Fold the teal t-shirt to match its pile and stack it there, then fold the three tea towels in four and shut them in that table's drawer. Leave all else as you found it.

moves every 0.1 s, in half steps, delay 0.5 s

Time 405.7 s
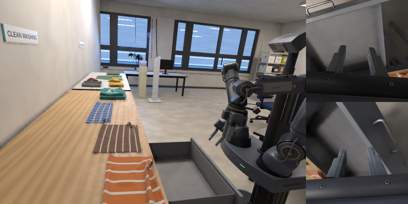C517 R596616472448585495580546461037e631514534 L589584423487599497486496401043e673511414

R476498537493530485500 L491518530501500497505
R476498537494530487500 L490520533501500497500
R475498539495532489503 L490524537501500497500
R475498539496532490500 L489526538501500497500
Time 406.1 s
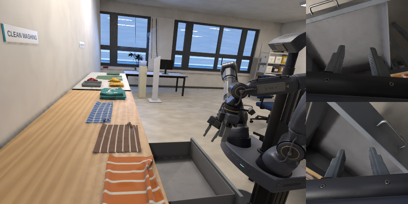C517 R590613480460591494575529441046e633514544 L587588429488599497486496401043e668511418

R475500542495532489500 L488528541501502497500
R473502543497532488500 L486528542502500496500
R473502543497530488503 L486528542502500496503
R471502544496532490500 L486530545501500497500
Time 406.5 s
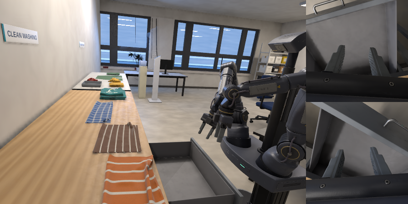C517 R585613487468595496564518425049e633514547 L584592435490599498486496401048e663511423

R471502547496532490500 L484530546501500497500e466508543
R471504547497532488500 L483530548501500497500
R470506550497530488504 L482532550501500497504
R470508553496530490500 L482534550501500497500
